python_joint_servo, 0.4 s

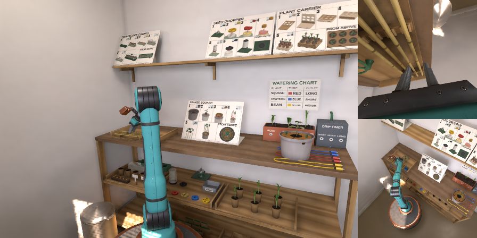R joints -39 -4 112 36 52 -67, 482 479 71, 1 61 -80, -100 2 1, 32. Base. Camera -769 -604 501, 86 46 -22, 47 -88 -5
arm.servo_j([-0.686, -0.069, 1.951, 0.630, 0.908, -1.175])
arm.gripper.move(0.032)
base.move(0.000, 0.000, 0.000)

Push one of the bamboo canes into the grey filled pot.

arm.servo_j([-0.689, -0.062, 1.951, 0.645, 0.900, -1.185])
